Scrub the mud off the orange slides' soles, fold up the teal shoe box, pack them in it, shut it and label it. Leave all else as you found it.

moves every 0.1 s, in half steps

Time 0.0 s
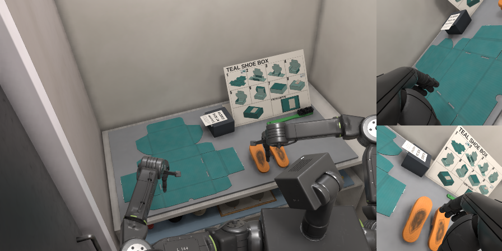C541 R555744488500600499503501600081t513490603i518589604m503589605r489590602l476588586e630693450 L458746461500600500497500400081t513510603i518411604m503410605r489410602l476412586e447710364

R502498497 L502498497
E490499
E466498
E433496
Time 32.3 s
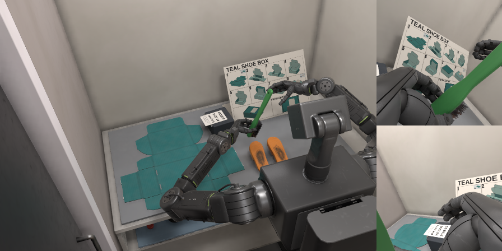C541 R573724543418547466455486588073t512496605i517582605m503582606r489582602l477582588e664739486 L548750526594531514511509401023t513474604i517439605m504439604r490440602l477442592e468753437

R509526506526474488500 L482498475519522532500
R509526506526472488500 L483498473521524532500t501470486
R509528506527472486500 L484496473521524532500
R507528505529472487500 L485498471522524534500
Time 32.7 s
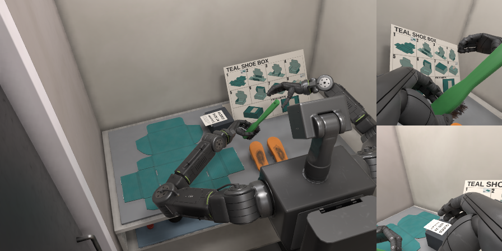C541 R575729545428557461440477577073t512496605i517582605m503582606r489582602l477582588e661741488 L545750522588547506496521402023t513474604i517439605m504439604r490440602l477442592e462746436

R504530503529472487500 L487498469522524534500
R502530500528472489500 L491498470522524536500
R502530500526472488500 L491498470520526536500
R502530500526472488500 L493496472520524534500
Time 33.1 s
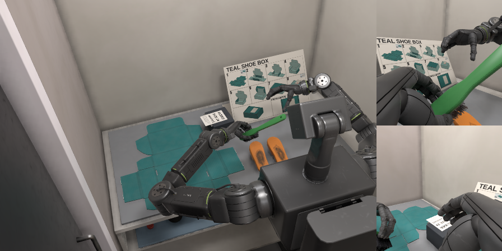C541 R575735545438568460427470562073t512496605i517582605m503582606r489582602l477582588e657741490 L543751517577564502477530407023t512474604i517439605m504439604r490440602l477442592e460742435

R502528498524474488500e483486513 L494496475521524532500
R499528496524476488500e492480513 L498498475521522532500
R497528495522478490500 L502498478519522532500
R493530493522476490500e492484513 L506500477517522529500
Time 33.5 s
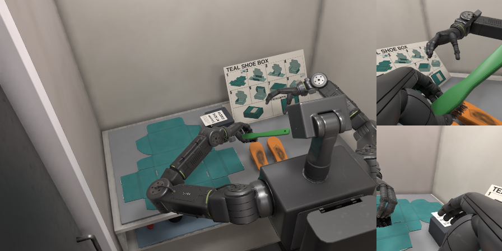C541 R575740545448577462418468547073t512496605i517582605m503582606r489582602l477582588e655739492 L542751513564577501460534415023t512474604i517439605m504439604r490440602l477442592e459739436

R488530488524476490500e492482513 L508500479517520529500
R482532485524476488500 L510504477517520527500
R477534480526474488500e486488510 L514506478519520530500
R472536475526474488500e486490512 L516510476519522530500
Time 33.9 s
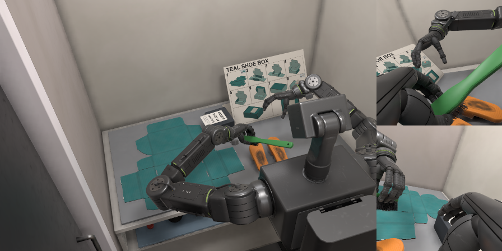C541 R573746543459585467410468529073t512496605i517582605m503582606r489582602l477582588e653737493 L544752510551586503445535424023t512474604i517439605m504439604r490440602l477442592e458737437

R468538472526472488500 L520512477519522532500
R466538472526474488500 L522516478521522532500
R464538471526474488500e478500510 L526518478521522532500
R462540471526474488500 L526520478521522532500
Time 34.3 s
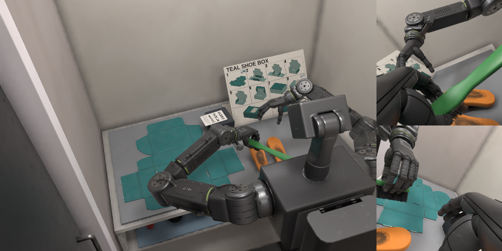C541 R567753539469592475405471510073t512496605i517582605m503582606r489582602l477582588e651736495 L547756507535593508430531436023t512474604i517439605m504439604r490440602l477442592e460735440

R461538469524474490500 L529520477521524532500
R461538469524474490500 L529522477520522534500
R463536469522476490500 L531524475521522532500
R465534469522478490500 L530524477519522532500
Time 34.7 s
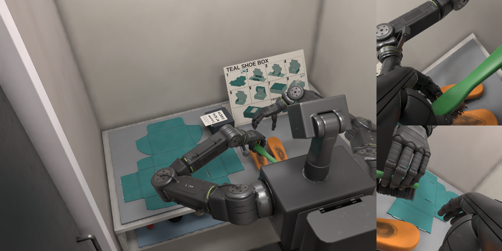C541 R561760535478596484403477493073t512496605i517582605m503582606r489582602l477582588e647737496 L551760504518597516417524450023t512474604i517439605m504439604r490440602l477442592e462735444

R466532472520480491500 L530524479519522530500
R468530474519482493500 L530524481517520529500e521494530
R472526477517484493500 L528524481517518527500
R476522477515486495500 L525522482516518527500
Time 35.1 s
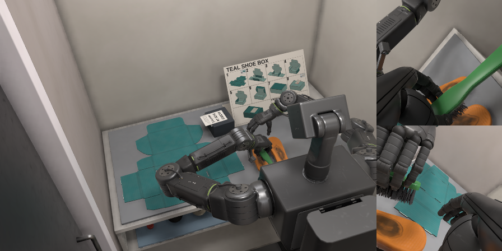C541 R556765531483598492404482481073t512496605i517582605m503582606r489582602l477582588e643739496 L555764501504597524409513461023t512474604i517439605m504439604r490440602l477442592e466734449

R481516482511488494500 L525522482514516525500
R486510487507492497500 L523520486514516523500
R493506493504494499500 L521518485513514519500
R497502495 L516514489511512516500
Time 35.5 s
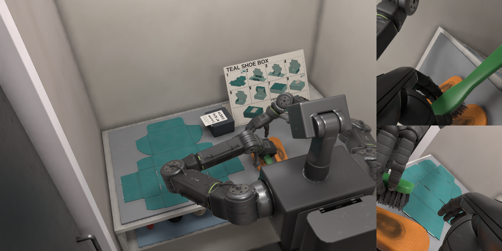C541 R554767529486599496404485475073t512496605i517582605m503582606r489582602l477582588e641739497 L559768499494595532405504470023t512474604i517439605m504439604r490440602l477442592e469735453

L514512490508510514500
L510508492506506509500
L505504495
hold
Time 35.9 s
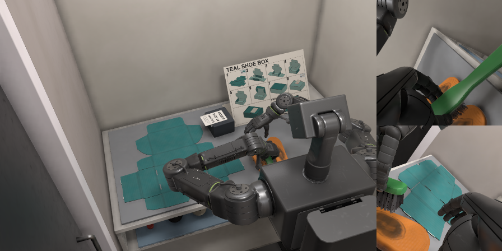C541 R554767529485599496404485475073t512496605i517582605m503582606r489582602l477582588e641739497 L560769499491593535403500474023t512474604i517439605m504439604r490440602l477442592e471735455

hold
hold
R501506496 L500504500500502500500
R499514496 L500510502
R497524495 L497516504498502498500
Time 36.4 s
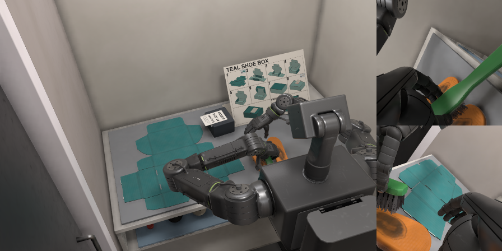C541 R554769529485599496404485475073t512496605i517582605m503582606r489582602l477582588e641740496 L560770499491593535403500475023t512474604i517439605m504439604r490440602l477442592e471735455

R495530495 L495520503498502498500
R495534495 L495522505499504496500
R495536495 L495524507499504496500
R495536495 L495524507499504496500
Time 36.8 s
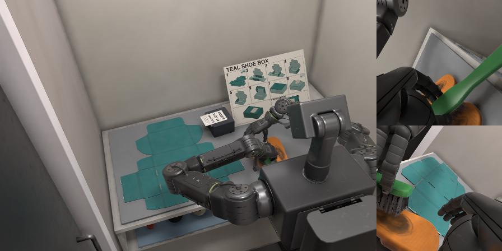C541 R553774529485599496404485475073t512496605i517582605m503582606r489582602l477582588e640742496 L559774500493594535403502476023t512474604i517439605m504439604r490440602l477442592e471737453

R497534493 L495522507498504498500
R497528493 L495518505
R497522495 L495514505500502498500
L498508502
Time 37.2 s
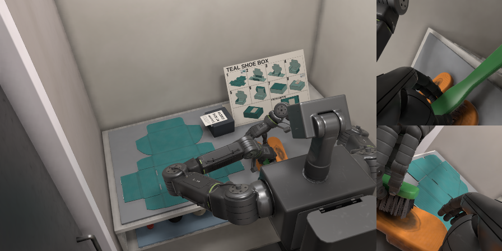C541 R552779528485599496404485475073t512496605i517582605m503582606r489582602l477582588e640745494 L558777502495594534402503478023t512474604i517439605m504439604r490440602l477442592e470738452

L498504500
hold
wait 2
Rt501504500i500494500m500495500r500495500l500489503
Rt501510500i500489500m500490500r500489500
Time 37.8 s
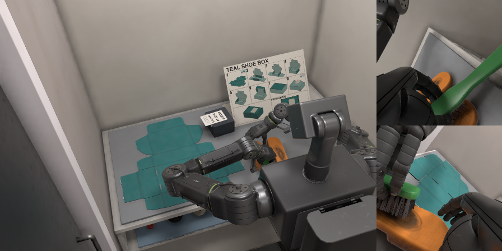C541 R552780528485599496404485475070t512497605i517580605m503581606r489581602l477580589e640745494 L558778502496594534402503478023t512474604i517439605m504439604r490440602l477442592e470738452

Rt500511500i500489500m500489500r500489500
Rt500508500i500495500m500495500r500495500
Rt500499500i500499500m500500499r500496500l500498500
Rt501512500i500492500m500498499r500496500l500498500
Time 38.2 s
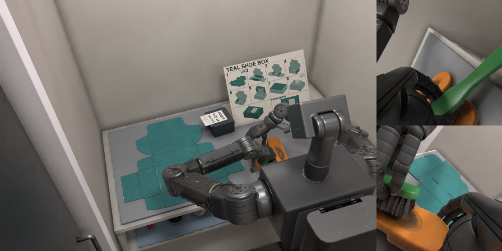C541 R552780528485599496404485475055t513504605i517573605m503572605r489570602l477570591e640745494 L558778502496594534402503478023t512474604i517439605m504439604r490440602l477442592e470738452

Rt502527497i500484499m500494499
Rt503537491i500479497m500491498
Rt503534492i500478497
Ri499475496m501491499r500497500l500496500
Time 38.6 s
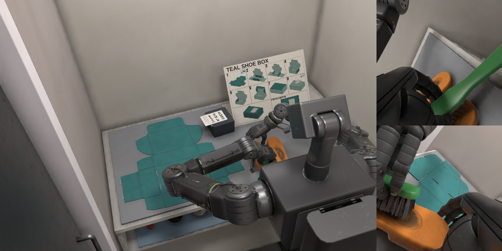C541 R552780528485599496404485475049t513510605i518574605m503570605r489567602l477569591e640745494 L558778502496594534402503478023t512474604i517439605m504439604r490440602l477442592e470738452

Rt502524495i499480498m501492499
Rt501517498i499484499m501495500
Rt501512499i499487500m500497500
Rt501508500i499489500m500498500
Rt501504500i499492500m500499500 L500500498
Rt501507499i499490499 L500504500t502471487i501521494m499507497r500506498
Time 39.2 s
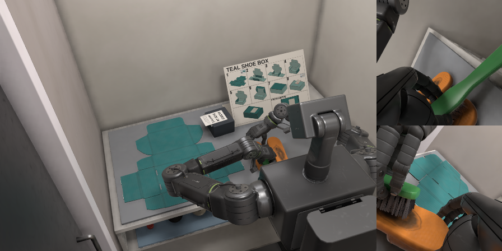C541 R552780528485599496404485475052t513507605i518573606m503569605r489565602l477566591e640745494 L558778502496594534402503478023t512474604i517439605m504439604r490440602l477442592e470738452

Rt501515499i499487499m501498500 L500508502
Rt502526496i499483498m501495499 L500510502
Rt502525496i499484498 L500512502t502469486i499518494m500506498
Rt502522497m500496499r500499500 L500512500
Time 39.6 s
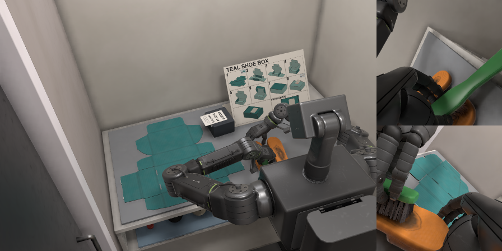C541 R552780528485599496404485475050t513507605i517572605m504568605r489565602l477566591e640745494 L558779502496594534402503478023t512475604i519440605m503439603r489440602l477442592e470739452

Rt501519498i500487499 L498512500
Rt501515498i500488499m500497499
Rt501513499i500489499m500498500
Rt502512499i500490499
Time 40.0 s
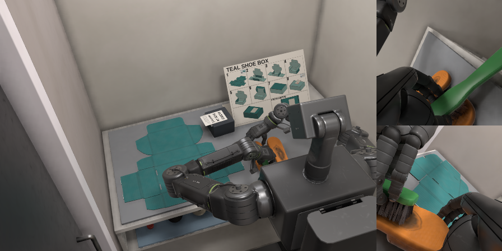C541 R552780528486599496404485475051t513507604i517572605m503568605r489564602l477566591e639745494 L558780502496594535402504478023t511475604i519440605m503439603r489439602l476441592e470739451

Rt502512500
R500498498500500500500t501511500m500498500 Lt504470487r500506499
Ri500491500m500499500
Ri500490500 L492504511
Rt502515499i500488500m501498500 L482494531
Rt502516498i500487499m501497499 L478488543
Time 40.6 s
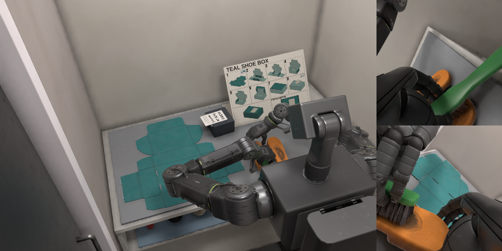C541 R552780528486599496404485475051t512507605i517572605m503569605r489564602l477566591e639745494 L558779504496594534402503478023t513474604i519439605m503439603r489439602l477442592e470738452

Rt503518498i500486499 L484488544500500500500
Rm500496499 L494492532t499472487i498521494
Rt503517499i500487499 L507496519
Rt504516499 L513500508
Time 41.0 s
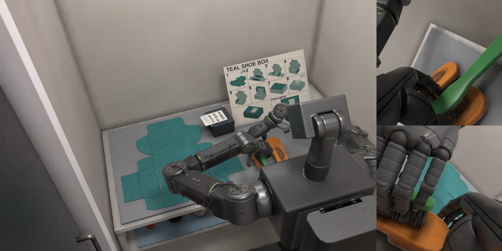C541 R552780529486599496404485475051t512507604i517572605m503569605r489564602l477566591e639745494 L556777509496594534402503478023t516474604i518438605m503439603r489441602l477442592e471736454

Rt504515499m501497500 L516504499t497472487i499523493m501507498r500505499l500499500
Rt504516499i501488499 L517510487
L515516472
L515522460i499520494l500501500
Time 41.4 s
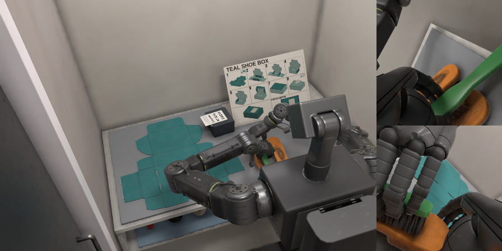C541 R552780528486599496404485475051t512506605i517571605m503568605r489564602l477566591e640745494 L558778508495594534402503478023t511475604i519440605m503439604r488440602l477441592e472737454

L512524453
L508522455t505469487i499518495r501507498l500503500
L503518462
L495514471
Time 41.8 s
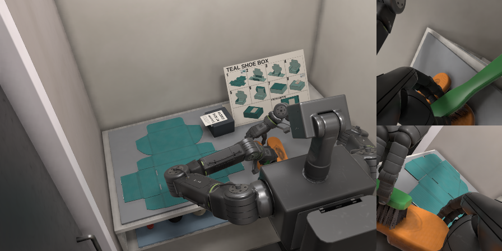C541 R552779528486599496404485475051t512506605i517571605m503568605r489564602l477566591e640745494 L560780501496594535402503478023t509476604i519441605m503439604r489439602l476441592e472740452

L487510481
L483506491t506469486m500506498l500501500
L482502501
L481496513
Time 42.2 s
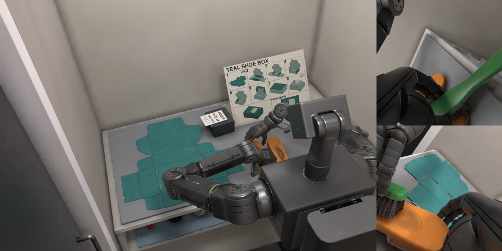C541 R552779528486599496404485475051t513506605i517572605m503569605r489564602l477566591e640745494 L558781499496594535402504479023t512475604i519440606m503439604r489439602l477441592e470740450

Rt503515499i500489499 L479490527e495478507
L481486537t502471487i498520493
L484484544
L491484541
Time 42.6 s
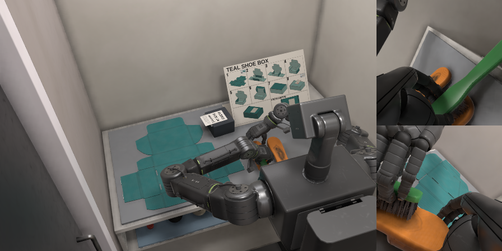C541 R552780528486599496404485475051t513506605i517572605m503568605r489564602l477566591e639745494 L556779504496594534402503479023t514474604i519439605m503439603r489441601l477442592e469737451

L496486534
L504492525t499471487i499521493m501506499l500499500
L511496516
L517500507
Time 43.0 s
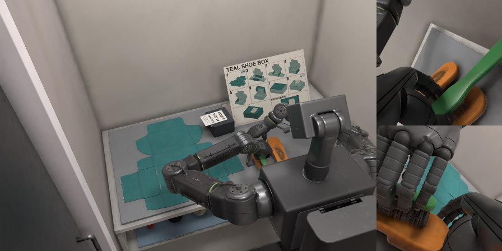C541 R552780528486599496404485475051t513506605i517571605m503568605r489564602l477566591e640745494 L556777509496594534402503478023t515475604i519439605m504440604r489441601l477441592e470736454

L519504497t499470487l500501500
L519508485
L517514473
L515518460
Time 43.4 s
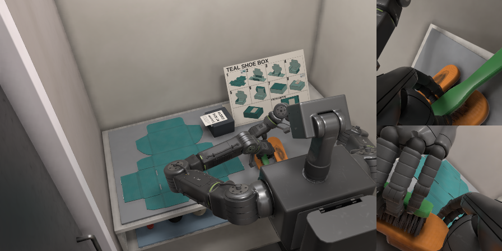C541 R552780528486599496404485475051t513506605i517571605m503568605r489564602l477566591e640745494 L558778508495594534402503478023t511475604i519440605m504439604r489440601l477441592e472737454

Rt503514499i500490499m500498499 L512522453
L508520455t505469486i498518494r501505499
Rt502513499 L502518464
L500514476
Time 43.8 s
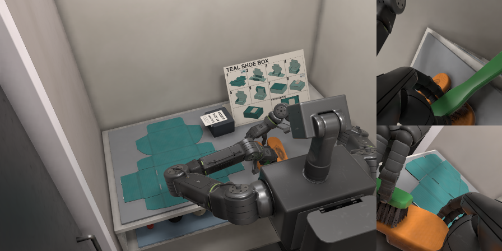C541 R552780528486599496404485475051t514506604i518571605m503568605r489564602l477566591e640745494 L560780501496594535402503479023t510475604i518440605m504439604r489440601l476441592e471740452

hold
L499506492
hold
Rt501512500i500491500m500499500 Lt507469486i499519494
